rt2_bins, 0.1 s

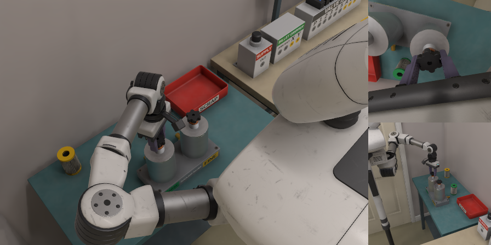R 600 16 203, 0 0 -100, -36 93 0, 40. Base. Camera 63 400 1091, 46 -42 -78, -71 -70 -4

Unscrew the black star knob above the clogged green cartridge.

0 128 128 128 128 128 169 183 128 128 128
